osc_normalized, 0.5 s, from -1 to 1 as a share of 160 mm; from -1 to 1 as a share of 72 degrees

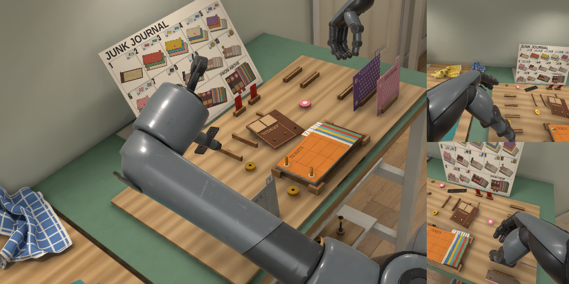R 492 -196 971, -31 51 -80, 85 -22 -47, 27, tips 17 25 123, 25 69 125, 6 69 124, -15 69 121. L 573 377 1087, -2 -61 -79, -98 -12 12, 96, tips 17 13 122, 29 -106 123, 6 -107 125, -18 -107 121. Base. Camera 127 866 1581, 49 -63 -61, -84 -52 -14

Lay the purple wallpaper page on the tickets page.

[-0.184, -0.464, -0.026, -0.020, -0.250, 0.030, 0.37, 0.000, -0.006, 0.000, 0.001, 0.007, 0.000, 0.000, 0.006, 0.000, -0.001, 0.006, 0.000, 0.000, 0.000, 0.000, 0.000, 0.000, 0.000, -1.00, 0.000, 0.000, 0.000, 0.000, 0.000, 0.000, 0.000, 0.000, 0.000, 0.000, 0.000, 0.000, 0.000, 0.000, 0.000]
